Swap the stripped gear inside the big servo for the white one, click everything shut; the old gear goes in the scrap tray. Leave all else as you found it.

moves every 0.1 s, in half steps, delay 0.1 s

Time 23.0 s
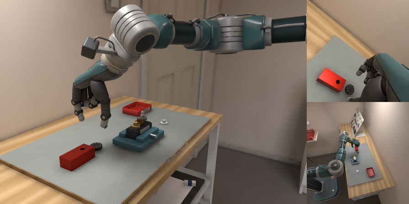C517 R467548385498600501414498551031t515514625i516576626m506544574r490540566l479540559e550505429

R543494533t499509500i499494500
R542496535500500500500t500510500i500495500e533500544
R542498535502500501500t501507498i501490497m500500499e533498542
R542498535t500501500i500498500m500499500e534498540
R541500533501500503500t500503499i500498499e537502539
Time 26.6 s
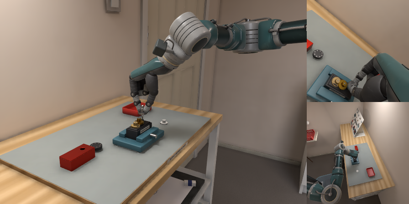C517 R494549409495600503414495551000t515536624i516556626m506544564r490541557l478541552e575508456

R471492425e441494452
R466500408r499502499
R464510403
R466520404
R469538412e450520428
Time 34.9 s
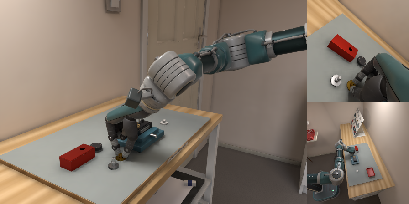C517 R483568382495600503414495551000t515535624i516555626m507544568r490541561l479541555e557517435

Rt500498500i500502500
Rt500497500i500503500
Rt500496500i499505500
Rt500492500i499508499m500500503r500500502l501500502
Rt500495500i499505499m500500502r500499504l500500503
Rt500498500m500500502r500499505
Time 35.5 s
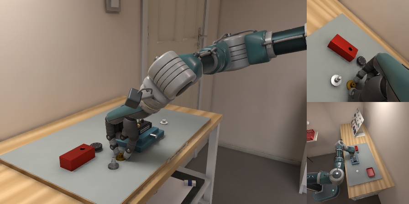C517 R483568382496600503414495551007t515530624i516561626m507544569r490541560l478540554e557517435

Rt500502500m500500502r500499503l500500502
R501496498t500503500r500500502l501499503
R501492498t500502500m500500502
R501486498m500500502e496486500
R501480496
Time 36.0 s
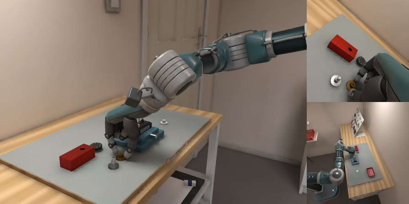C517 R483568382495600503414495551009t515530624i515564625m507544572r490540565l479540559e557517435

R501466498
R503450503
R507440520
R515434540
R524450560e536470552
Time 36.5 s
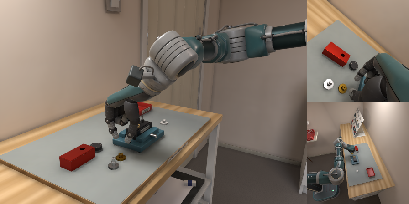C517 R483557384495600503414495551009t515530624i515564625m507544574r490540566l479539559e557511437

R529476575e548480559
R526506567
R519526546
R509530521
R503526503
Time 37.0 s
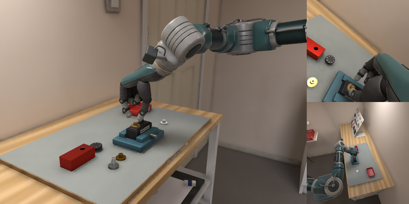C517 R489553401495600502414495551009t515530624i515564625m507544574r490540566l479539559e568509450

R501516498
hold
hold
Rt500501500
Rt500505500i500496500
hold
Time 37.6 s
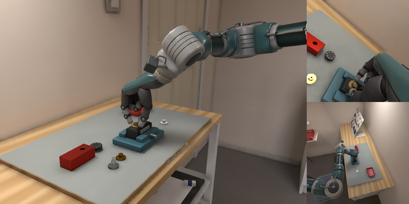C517 R490557402495600503414495551008t515530624i515564625m507544574r490540566l479539559e569511450

Rt500505500i500495500
Rt500499500i501495500
Ri501495500
hold
Rt500507498i500496498
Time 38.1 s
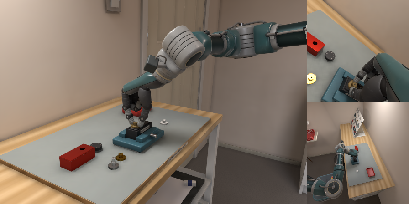C517 R490557402495600503414495551003t515532625i516557626m507544574r490540566l479539559e569510450

Rt501512497i501493497m500500497r500500497l500500498
Ri501493497l501500497
Rm500500497r500500497
Rt501505499i501494498m500500497r500500497l501500498
Rt500502500i500496499m500500497l500500498
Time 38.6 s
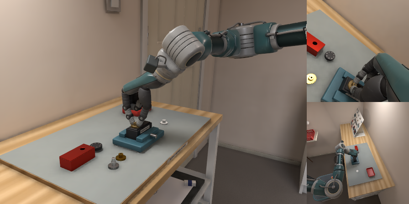C517 R490557402495600503414495551000t515536624i516556625m507544571r490540563l479540557e569510450

Rm500500497r500501498l500500498
Rl500501499
Rt501504499i501495498r499501499
hold
Rt501506498i501494498l500500499
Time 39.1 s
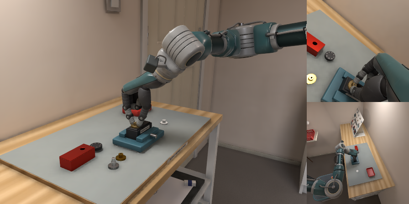C517 R490557402495600503414495551000t515536624i516556625m507544567r490541560l479540555e569510450

R501500496i501493498m500500499r500501498l500500498
R501498496m500501498l500501498
R501492498t501503499i501496498
R501488498t501502500i501496499m499500500r500500501l500500501
R501482496m500499502
R501478496m500499502r500500502
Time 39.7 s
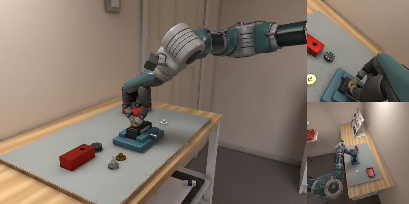C517 R490555402495600503414495551000t515536624i516557625m506545566r490542559l478541553e569510450

R501474498t500503499l501499501
R500474500
R499482519t500505499i500495499m500500501
R500490547e527486525
R497496576
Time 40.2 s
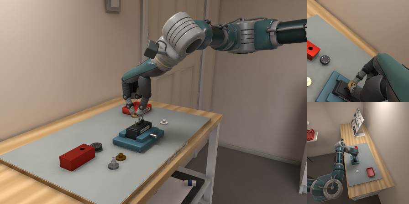C517 R490550405495600503414495551000t515536625i516556626m507544568r490542560l479540554e569507451

R496498595
R498500602
R498500602
R496504601e544496525
R496508603t501506498i501495498e539494521
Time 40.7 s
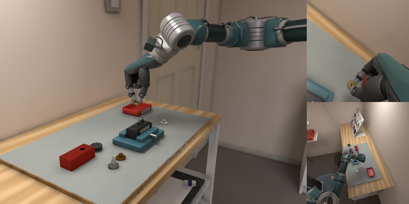C517 R489550432496600503414495551000t515536625i516556626m507544568r490542560l479540554e582506461

R497512604t501505498m500500499e538498518
R499516600e533504515
R498524585t501506498i501494498e522510508
R499532566t501507498m500500499r500500499l500501499e511510504
R499532542t501508498i501493498m500500498r500500498
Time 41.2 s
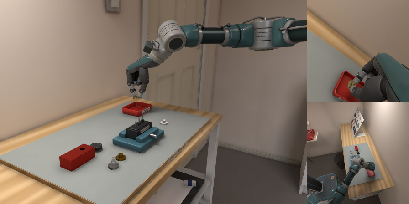C517 R487555458496600502414495551000t515536624i516556625m507544567r490542560l479540554e591506465

R499524519t501506498i501495498l500501498
R501512503t501504499l500500499
Ri500496498m500500501r500500501l500499501
R501500496t500504499i500496499
Rm500500502
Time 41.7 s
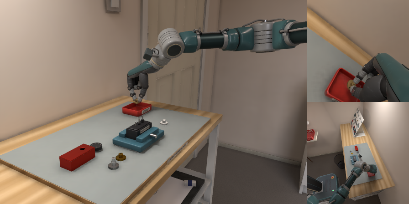C517 R487560462496600503414495551000t515536624i516556625m507544566r490542559l478540554e592507465

Rr500500501
R501512498
R500532500
R500538500
R499528497
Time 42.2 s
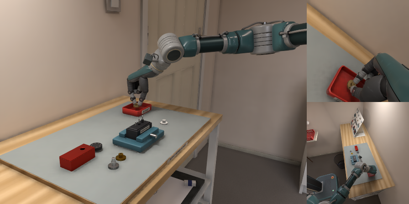C517 R487564462496600503414495551000t515536624i516556625m507544568r490542560l478540554e592509465

R501516498
R501504498
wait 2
Rt500502499i500497499
Rt500501500i500499500
Rt500499500i500501500
Rt500498500i500502500
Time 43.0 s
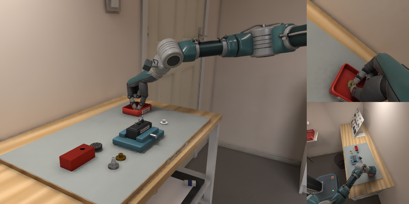C517 R487567462496600503414495551000t515536624i516556626m507544568r490542560l478540554e592511464

Rt500497500i500502500
Rt500497500i499503500
Rt500494500i499505500m500500502r500500501l500500501
Rt500494500i499505500m500499503r500499503l500500502
Rm500499504r500498503l500500503
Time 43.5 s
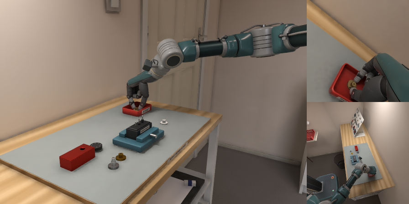C517 R487567462496600503414495551006t515531624i515561625m507544569r490541561l478540555e592511465

Rt500500501r500499503
Rm499500502r500500502
R501494496t500502500m499500502r500500502l501500501
R501488498r500500502
R501480498l500500501
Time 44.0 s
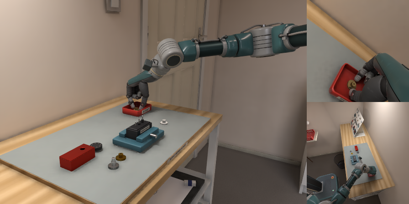C517 R487567462496600503414495551008t515530625i515563626m506543574r490540565l479540558e592511465

R501476498
R501472496l500499501
R505472491
R522482474
R540492455e526496510
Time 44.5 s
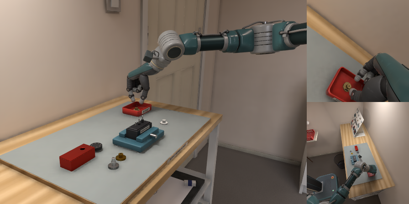C517 R488561461495600503414495551008t515531624i515563626m506543574r490540566l478539559e593509465

R552498441e530496511
R559500433e531502509
R560502431e531502509
R557504434
R548506445
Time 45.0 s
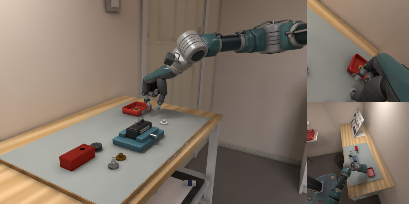C517 R503560445495600503414494551008t515531624i515563626m506543574r490540566l478539559e601508468

R538508456
R523510472
R513510483
R507506492
hold
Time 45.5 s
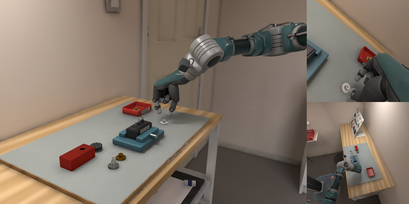C517 R510563437495600503414494551008t515531624i515563626m506543574r490540566l478539559e604510468

hold
R498512493
R496526488
R498526489
R500518496
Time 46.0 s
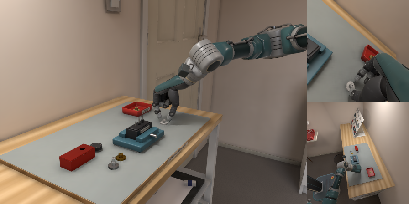C517 R510567436496600503414495551008t515531624i515563626m506543574r490540566l478539559e603512468

R501508496
R501502496
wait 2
Rt500505500i501494500
hold
R501500498i501494500
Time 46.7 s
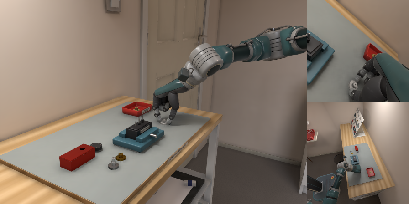C517 R510569436495600503414495551006t515532624i515562626m506543574r490540566l478539559e603513468

Rt500499500i500493500
hold
Rt500503499i500496498
Rt501508498i502493497m500500499r500500498l501500499
Rt501511497i502491496m501500497r500500497l501500497
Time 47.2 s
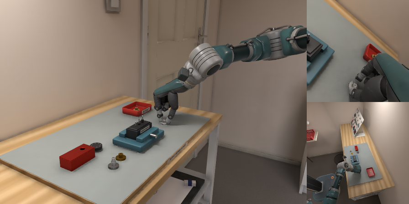C517 R509568436495600503414494551001t515533624i516556627m506543574r490540566l478539559e603513468

Rt501509498r500500497
Rm500500497r500500497l501500497
Rt501507498m500500497r500500497
R501500498m500500497r500500497l500500498
R501498498
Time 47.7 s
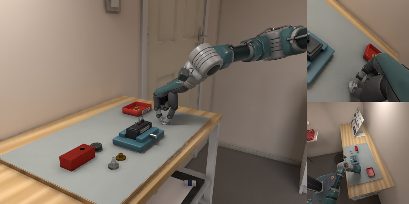C517 R510568436495600503414495551000t515536624i517556626m506543570r490540562l479539555e603513468

R501494498m500500497r500500497l500500498
R501488498
R501480498m500500497r500501498l500501498
R501474498t501506498i501492497m500501497
R500464496t500503499i500495498m500501499r499502500l500501500
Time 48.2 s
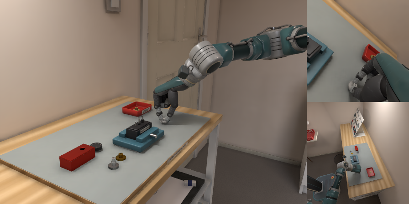C517 R510566436495600503414495551000t515536624i517556626m507543566r491540558l479540552e603512468

R495450490m500501501l500501501e489472502
R483442470t501504499m500500503r500501502l500500502
R469442446i501496499r500500502
R459454427
R454470419
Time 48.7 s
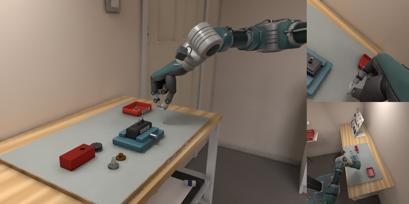C517 R506554430495600503414495551000t515535624i516556625m507544567r490542559l478540554e596507467

R453488414
R451496413e416498451
R457500422
R464502435
R476508455
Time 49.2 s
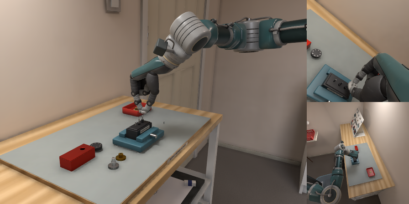C517 R493550408496600503414495551000t515535624i517556626m507544567r490541560l478540554e574507455

R488510474
R496510488
hold
hold
hold
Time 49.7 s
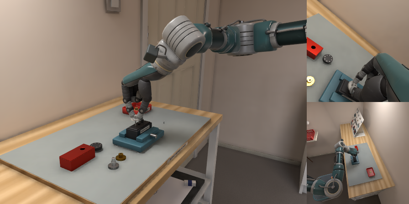C517 R490552402496600503414495551000t515535624i517556626m507544567r490541560l478540554e569509450

R501500496
R501504496
hold
R499504497
hold
R500504500
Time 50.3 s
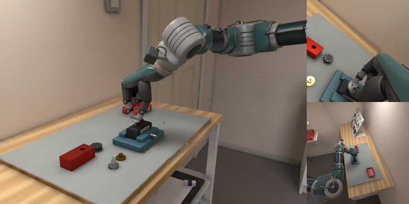C517 R490553402495600503414495551000t515535624i517556626m507544567r490541560l478540554e569509450

hold
R503504499
R501504496
R501508496
R501508498
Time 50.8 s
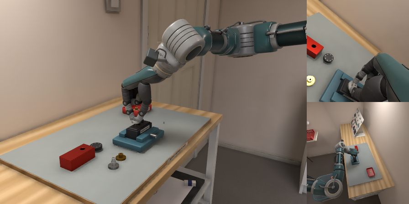C517 R489554402495600503414495551000t515535624i517556626m507544567r490541560l478540554e569510450

R501508498
R501508498
R501510496
hold
R501502498
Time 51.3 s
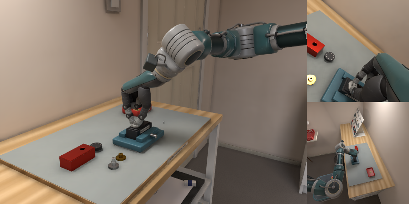C517 R489557402496600503414495551000t516535624i517556626m507544567r490541560l478540554e569511450

hold
hold
Rt500502499i500498499
Rt499500500i500499500
Rt500499500i500501500
Rt500498500i500502500
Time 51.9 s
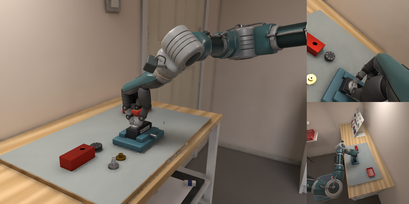C517 R489557402495600503414495551000t515535624i516556626m507544567r490541560l478540554e569512450

Rt500497500i500503500
Rt500497500i500503500
Rt500495500i499504500
Rt500497500
Rt500499500i499504500m500500502r500500502l500500502
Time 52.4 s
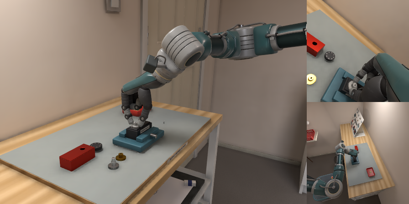C517 R489557402495600503414495551006t515531624i516560626m507544567r490541560l478540554e569512450

Rt500501500
R501496496m500501503r500500503l500500503
R501494496m500500502
R501488498m500500502r500500502
R501480498m499500502r500500502l500500501
